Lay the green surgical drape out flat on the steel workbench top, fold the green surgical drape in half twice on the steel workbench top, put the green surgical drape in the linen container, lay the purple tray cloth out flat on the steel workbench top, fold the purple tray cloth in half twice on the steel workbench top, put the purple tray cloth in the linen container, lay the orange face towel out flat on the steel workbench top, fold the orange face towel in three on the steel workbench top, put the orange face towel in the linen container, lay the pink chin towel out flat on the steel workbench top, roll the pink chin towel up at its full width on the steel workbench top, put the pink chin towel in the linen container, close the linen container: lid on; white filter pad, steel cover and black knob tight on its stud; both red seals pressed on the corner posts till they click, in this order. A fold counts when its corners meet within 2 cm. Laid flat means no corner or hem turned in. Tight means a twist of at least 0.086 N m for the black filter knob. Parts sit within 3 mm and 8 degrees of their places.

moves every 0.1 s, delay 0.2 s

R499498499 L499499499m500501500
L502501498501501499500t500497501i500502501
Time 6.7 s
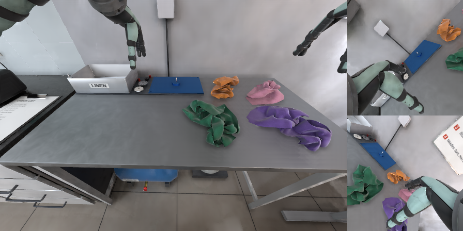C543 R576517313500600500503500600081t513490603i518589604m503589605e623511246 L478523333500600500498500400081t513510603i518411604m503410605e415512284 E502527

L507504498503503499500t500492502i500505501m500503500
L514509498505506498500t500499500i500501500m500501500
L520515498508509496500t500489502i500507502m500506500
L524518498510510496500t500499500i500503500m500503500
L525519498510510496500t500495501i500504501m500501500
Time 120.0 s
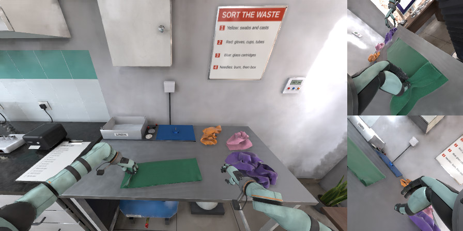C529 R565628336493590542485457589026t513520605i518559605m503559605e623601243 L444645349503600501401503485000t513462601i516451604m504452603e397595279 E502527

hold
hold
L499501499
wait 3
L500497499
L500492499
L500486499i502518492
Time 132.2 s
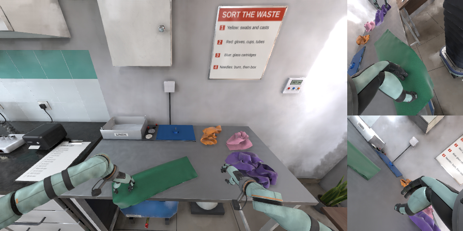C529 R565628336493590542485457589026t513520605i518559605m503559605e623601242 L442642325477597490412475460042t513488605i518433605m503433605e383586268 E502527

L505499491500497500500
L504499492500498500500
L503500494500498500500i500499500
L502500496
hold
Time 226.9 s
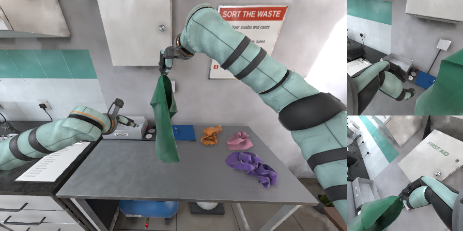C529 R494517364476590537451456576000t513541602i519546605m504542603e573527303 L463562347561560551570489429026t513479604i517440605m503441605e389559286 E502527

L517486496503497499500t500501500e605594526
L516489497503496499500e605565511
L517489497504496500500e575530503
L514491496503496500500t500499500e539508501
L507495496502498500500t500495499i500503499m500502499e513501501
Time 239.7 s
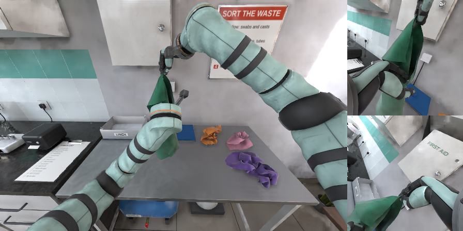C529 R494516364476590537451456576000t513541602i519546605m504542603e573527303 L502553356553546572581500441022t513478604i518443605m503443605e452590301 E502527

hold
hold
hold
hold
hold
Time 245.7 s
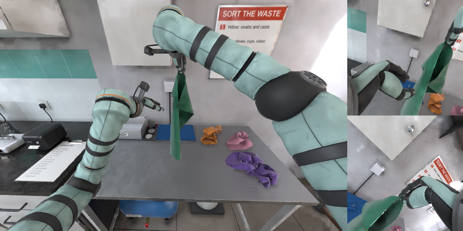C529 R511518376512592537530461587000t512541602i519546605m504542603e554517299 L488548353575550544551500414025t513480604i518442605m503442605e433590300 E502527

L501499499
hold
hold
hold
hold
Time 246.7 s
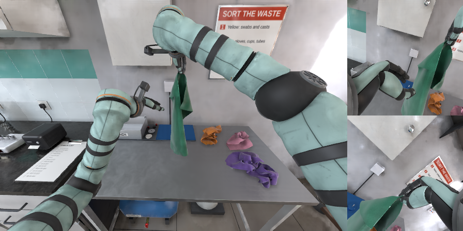C529 R511518376512592537530461587000t512541602i519546605m504542603e554517299 L488548353575550544551500414025t513480604i518442605m503442605e433590300 E502527

hold
hold
hold
hold
hold
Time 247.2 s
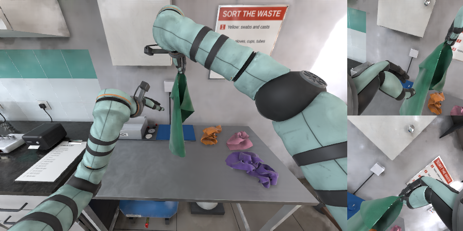C529 R511518376512592537530461587000t512541602i519546605m504542603e554517299 L488548353575550544551500414025t513480604i518442605m503442605e433590300 E502527

hold
hold
hold
hold
hold
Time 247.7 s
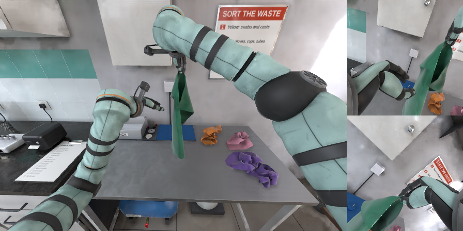C529 R511518376512592537530461587000t512541602i519546605m504542603e554517299 L488548353575550544551500414025t513480604i518442605m503442605e433590300 E502527

hold
hold
hold
hold
hold
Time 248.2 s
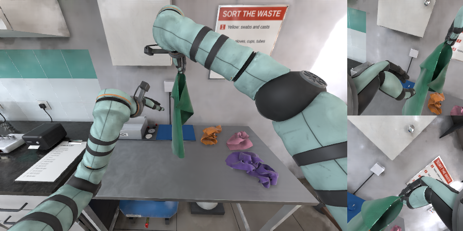C529 R511518376512592537530461587000t512541602i519546605m504542603e554517299 L488548353575550544551500414025t513480604i518442605m503442605e433590300 E502527

hold
hold
hold
hold
hold
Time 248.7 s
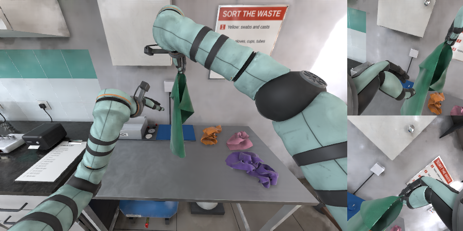C529 R511518376512592537530461587000t512541602i519546605m504542603e554517299 L488548353575550544551500414025t513480604i518442605m503442605e433590300 E502527

hold
hold
hold
hold
hold
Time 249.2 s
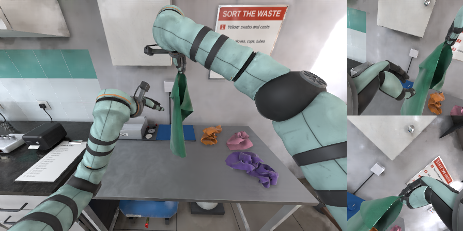C529 R511518376512592537530461587000t512541602i519546605m504542603e554517299 L488548353575550544551500414025t513480604i518442605m503442605e433590300 E502527

hold
hold
hold
hold
hold
hold
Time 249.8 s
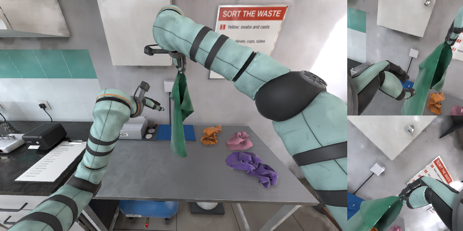C529 R511518376512592537530461587000t512541602i519546605m504542603e554517299 L488548353575550544551500414025t513480604i518442605m503442605e433590300 E502527

hold
hold
hold
hold
hold
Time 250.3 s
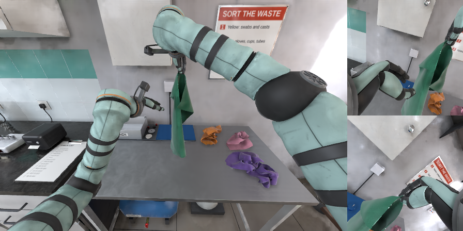C529 R511518376512592537530461587000t512541602i519546605m504542603e554517299 L488548353575550544551500414025t513480604i518442605m503442605e433590300 E502527

hold
hold
hold
hold
hold
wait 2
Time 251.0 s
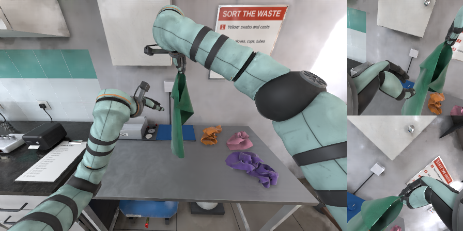C529 R511518376512592537530461587000t512541602i519546605m504542603e554517299 L488548353575550544551500414025t513480604i518442605m503442605e433590300 E502527

hold
hold
hold
hold
hold
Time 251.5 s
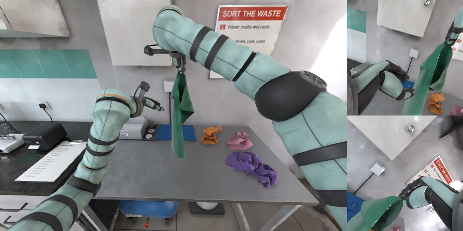C529 R511518376512592537530461587000t512541602i519546605m504542603e554517299 L488548353575550544551500414025t513480604i518442605m503442605e433590300 E502527

hold
hold
hold
hold
hold
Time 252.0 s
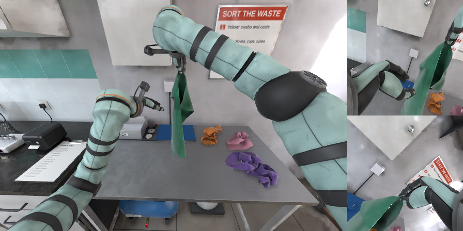C529 R511518376512592537530461587000t512541602i519546605m504542603e554517299 L488548353575550544551500414025t513480604i518442605m503442605e433590300 E502527

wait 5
L506500500501498499500t500499500
L512502501502495499500t500498500i500502500m500502500
L518505502503491499500t500496500
L524507503504488498500t500498500
L526508505505486498500t500498500i500501500
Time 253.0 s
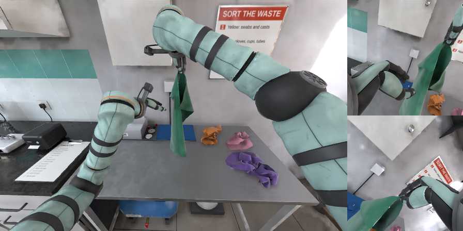C529 R511518376512592537530461587000t512541602i519546605m504542603e554517299 L490549354574549547554501416024t513479604i518442605m503442605e435591300 E502527

L525506505505487498500t501493498i500505499m500503499e520500501
L522503505504490498500t501500500i500501500m500501500e516496502
L519500506503493499500t500495499i500504499m500502499e514493503
L516499508t499502501i500500501m500501501
L515498508t500497500i500502500m500501500
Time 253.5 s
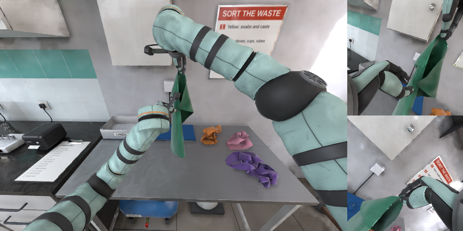C529 R511518376512592537530461587000t512541602i519546605m504542603e554517299 L502553358562542566571504430015t513473603i518446605m503445605e446592300 E502527

L513498508500500499500t501491497i500506498m500503499
L511497508t500501500i500499500m500501500
L508497506i500498501
L505497503m500499501
hold
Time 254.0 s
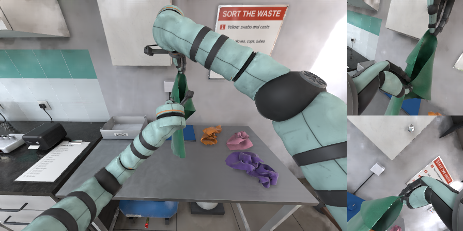C529 R511518376512592537530461587000t512541602i519546605m504542603e554517299 L510553364560541569574504433007t514469603i518450604m503448604e451587302 E502527

hold
hold
hold
hold
L500499499
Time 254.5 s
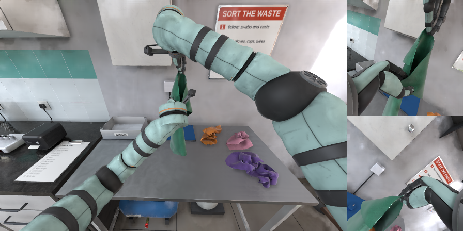C529 R511518376512592537530461587000t512541602i519546605m504542603e554517299 L512552365561540569574504432015t513474604i518446606m503447605e452586302 E502527

hold
hold
hold
hold
hold
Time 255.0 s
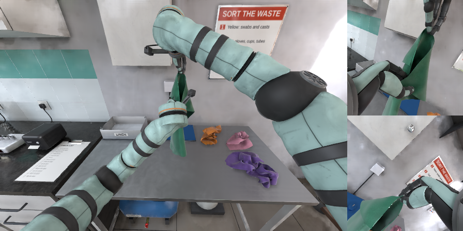C529 R511518376512592537530461587000t512541602i519546605m504542603e554517299 L512552365561540569574504432015t513475604i518446606m503447605e452586302 E502527

hold
hold
hold
hold
hold
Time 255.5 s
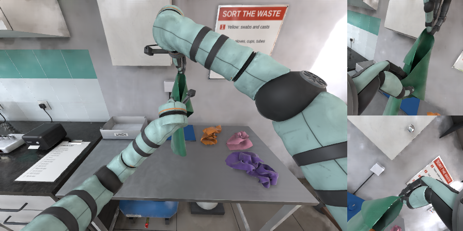C529 R511518376512592537530461587000t512541602i519546605m504542603e554517299 L512552365561540569574504432015t513474604i518446606m503447605e452586302 E502527

hold
hold
hold
hold
hold
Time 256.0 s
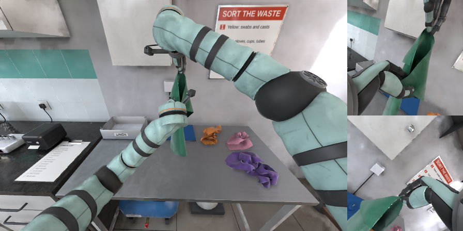C529 R511518376512592537530461587000t512541602i519546605m504542603e554517299 L512552365561540569574504432015t513474604i518446606m503447605e452586302 E502527

hold
hold
hold
hold
hold
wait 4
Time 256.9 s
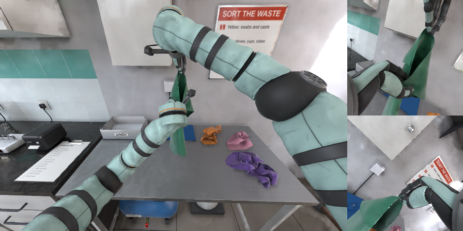C529 R511518376512592537530461587000t512541602i519546605m504542603e554517299 L512552365561540569574504432015t513474604i518446606m503447605e452586302 E502527

hold
hold
hold
hold
hold
hold
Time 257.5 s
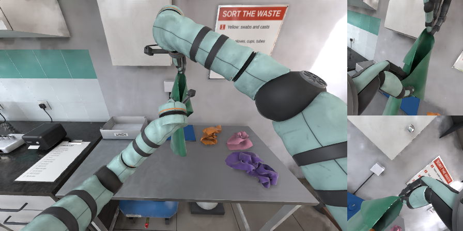C529 R511518376512592537530461587000t512541602i519546605m504542603e554517299 L512552365561540569574504432015t513474604i518446606m503447605e452586302 E502527

hold
hold
hold
hold
hold
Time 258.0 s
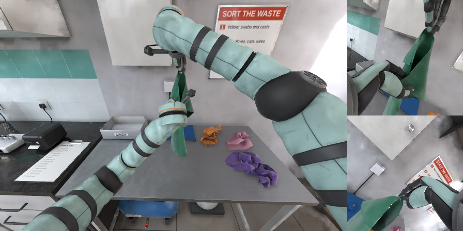C529 R511518376512592537530461587000t512541602i519546605m504542603e554517299 L512552365561540569574504432015t513474604i518446606m503447605e452586302 E502527

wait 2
Li500502500m500501500
Lt500496499i500505498m500502499
Lt500499501i500503500m500502500
Lt500498500i500503500m500501500
Lt501493498i500505499m500503499
Lt500499500i500501500m500501500
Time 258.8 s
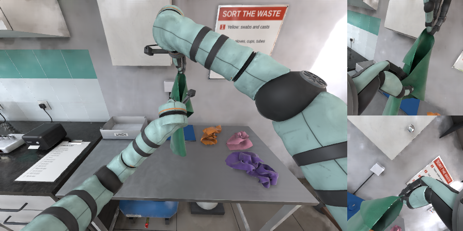C529 R511518376512592537530461587000t512541602i519546605m504542603e554517299 L512552365561540569574504432011t513473604i518450605m503449605e452586302 E502527

Lt500495499i500503499m500502500
Lt499503502i500500501
Lt500498501i500503500m500504500
Lt500498501i500503501m500505500
Lt500495500i500505500
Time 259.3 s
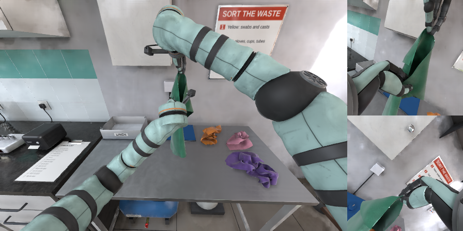C529 R511518376512592537530461587000t512541602i519546605m504542603e554517299 L512552365561540569574504432006t513470604i518453605m503451605e452586302 E502527

Lt500495500i500505500m500505500
Lt500494500i500506499m500505500
Lt500493499i500507498m500505500
Lt500493499m500506500
Lt501488496i499507497m501503498
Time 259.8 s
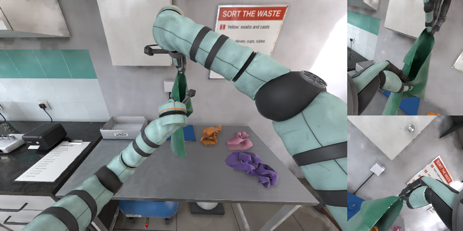C529 R511518376512592537530461587000t512541602i519546605m504542603e554517299 L512552365561540569574504432000t512468606i518457606m503457606e452586302 E502527

Lt502481494i498511496m501505497
Lt503475490i497515493m501507495
Lt503476491
hold
hold
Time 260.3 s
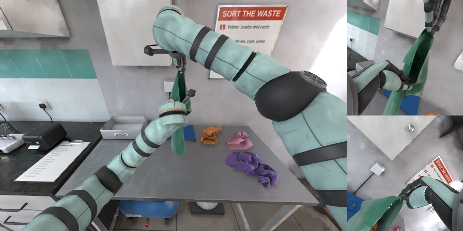C529 R511518376512592537530461587000t512541602i519546605m504542603e554517299 L512552365561540569574504432000t511466606i519459605m503458606e452586302 E502527

Li497512494
hold
hold
hold
hold
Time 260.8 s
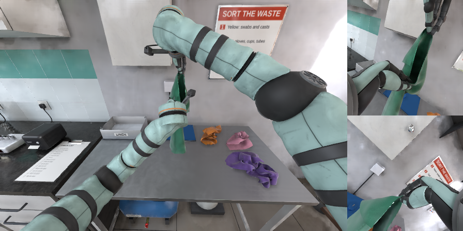C529 R511518376512592537530461587000t512541602i519546605m504542603e554517299 L512552365561540569574504432000t511465605i518460605m503458606e452586302 E502527

hold
hold
hold
hold
R503499496500497500500 L497496497499502503500
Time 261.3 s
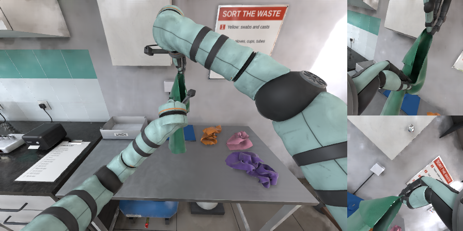C529 R511518376512592537530461587000t512541602i519546605m504542603e554517299 L512552365561540569574504432000t511465605i518460605m503458606e452586302 E502527

R506499495500494500500 L494493496498503505500
R509500493500490500500 L491490495498505508500
R511502491500486500500 L488487495497507511500e488487506
R512502490500485500500 L487486495496508513500
R511502491500484500500 L487485495495509513500
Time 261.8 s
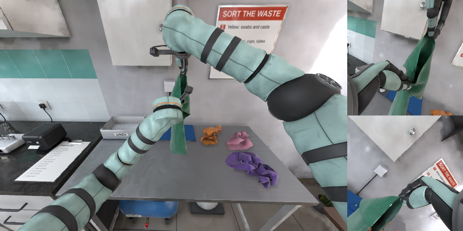C529 R514519375508592538520461590000t512541602i519546605m504542603e561518300 L508550364560548563569509428000t510465605i518460605m503458606e450585303 E502527

R510502491499484500500 L486485495495508513500
R508502491499484500500 L487485495496508513500
R506502491500484500500 L488485496496508513500
R504502491500485500500 L489485496496508513500
R502502492500487500500 L489484496498507513500
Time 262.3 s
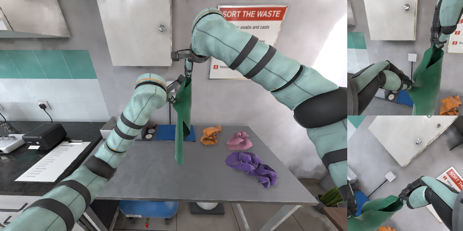C529 R518521371496592539491461592000t512541601i519545605m504542603e578524301 L501543361555567549553518417000t510465605i518460605m503458606e446577306 E502527

R501502492500489500500 L489484496500506514500m501508496
R500502492499490500500 L490484495502505515500e492481504
R499502492499490500500 L490484495503504515500
R499502492500490500500 L490483496503505514500
R500502493500491500500 L491483496503505514500
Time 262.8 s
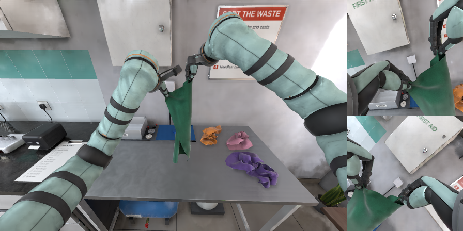C529 R519523367488592537471461587000t512542601i519545605m504542603e587529300 L494536360540581543536529411000t510465605i518460605m503457606e443568309 E502527

R499502493499491500500 L492483495503505514500
R498502492500491500500 L492482495503505515500
R498502492500491500500 L492482496503505515500
R497502493500490500500 L493482496503505514500
R496503493500490500500 L493482496503504514500
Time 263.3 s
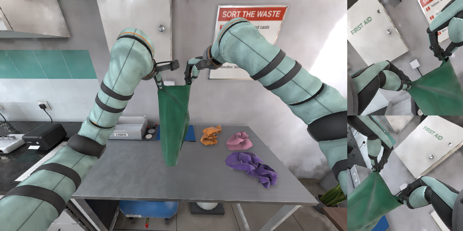C529 R518525363481592534454461580000t512542601i519544605m504542603e591534300 L489526358518588545515542411000t510464605i518460605m503457606e440556310 E502527

R496502493500491500500 L494483496503504514500
R497501495499493500500 L495486497502504511500
R498500496500496500500 L496490497501503507500
R498500497500498500500 L498494497501501503500
hold
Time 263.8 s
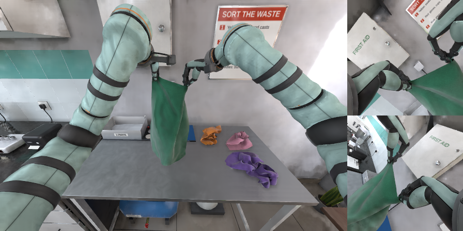C529 R516526361477592531443461573000t512542601i519544605m504542603e592537300 L486519358503588547500547412000t510464605i518460605m503457606e439550310 E502527

R500499499
L499499498500500500500
hold
Ri498491496
Rt502503499i499495498m500501500
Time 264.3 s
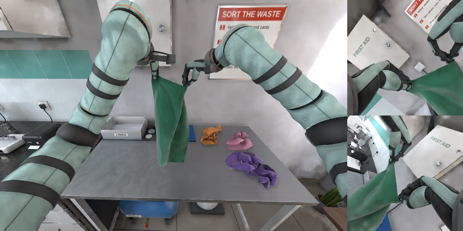C529 R515527361476592530443461572000t512542601i519545605m504542603e592537300 L485519357501588548498548412000t510464605i518460605m503457606e439549310 E502527

Rt501493502i499501500m500506502
Rt501484503i500508501m500509502
Rt501482503i499508500m500510502
Rt501483503i499507500m500511502
Rt500493501i500503500m500505501
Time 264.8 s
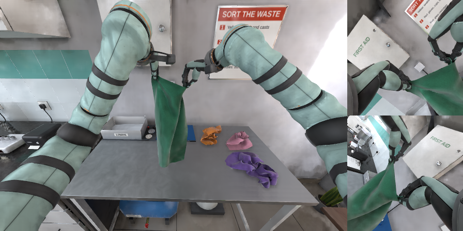C529 R516527361476592530443462572002t512534603i518549605m504547604e592537300 L485518357501588548498548412000t510464605i518460605m503457606e439549310 E502527

Rt500499500m500501500
Rt500499500i500503500m500502500
Rt500497500i500504500m500504500
Ri500504500
hold
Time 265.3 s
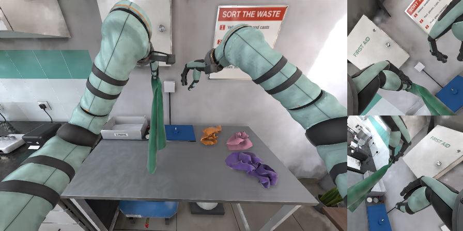C529 R516527361476592530443462572020t513523605i518556605m504556606e592537300 L485519357501588548498548412000t510464605i518460605m503457606e439549310 E502527

hold
hold
Rt500497500i500502500m500502500
hold
Ri500502500
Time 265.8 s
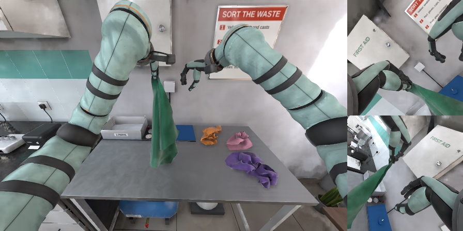C529 R516527361476592530443462572025t512521605i518558605m504558606e592537300 L485519357501588548498548412000t510464605i518460605m503457606e439549310 E502527

hold
hold
hold
hold
hold
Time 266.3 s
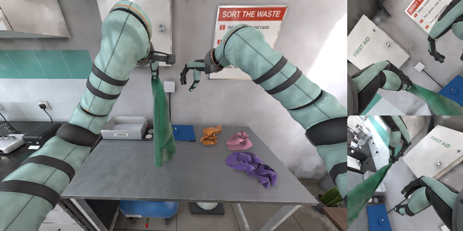C529 R516527361476592530443462572030t512518605i518560605m504560606e592537300 L485519357501588548498548412000t510464605i518460605m503457606e439549310 E502527

hold
hold
R499498498
hold
R499499498
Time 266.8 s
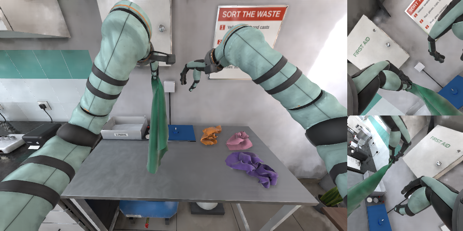C529 R516527361476592530443462572030t512518605i518560605m504560606e592537300 L485519357501588548498548412000t510464605i518460605m503457606e439549310 E502527

hold
hold
hold
R507496493
R516494487
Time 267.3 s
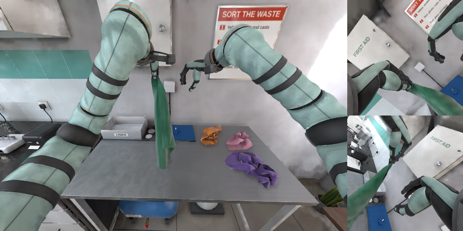C529 R515527361476592530443462572030t512518605i518560605m504560606e592537300 L485519357501588548498548412000t510464605i518460605m503457606e439549310 E502527

R527493482 L500498498
R533493480499500501500
R530496485497501504500
R523499493494502507500
R517503499492504509500
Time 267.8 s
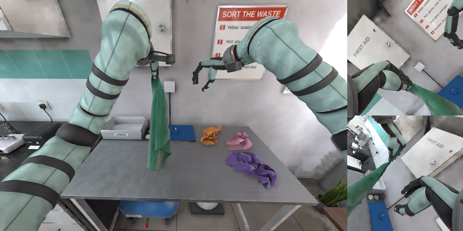C529 R529525353474592529445461573030t512518605i518560605m504560606e604538293 L485518358501588548498548412000t510464605i518460605m503457606e439549310 E502527

R515508501491504510500
R514513500491504511500
R513515499491504511500
R512520498491504511500
R512523498492505511500
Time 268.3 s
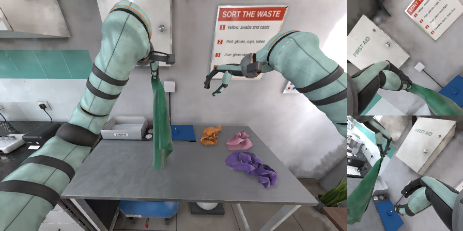C529 R537530353459589518457463582030t512518605i518560605m504560606e611542289 L485519358501588548498548412000t510464605i518460605m503457606e439549310 E502527

R510528499491505511500
R509532500491504511500
R507536500491504511500
R506540499491504511500
R505544499491504511500
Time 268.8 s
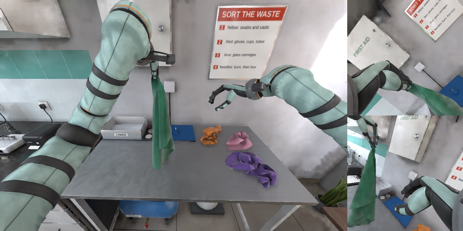C529 R543546353442581508471470591030t512518605i518560605m504560606e619554282 L485518358501588548498548412000t510464605i518460605m503457606e439549310 E502527

R503545499492504510500
R501537499494503508500
R500525498496502505500
R499512498498501502500
hold
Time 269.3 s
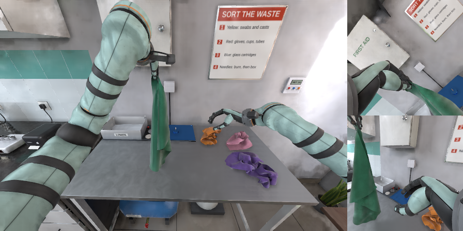C529 R545569353428569501483480596030t512518605i518560605m504560606e623570274 L485518358501588548498548412000t510464605i518460605m503457606e438549310 E502527

R498499499
hold
hold
hold
hold
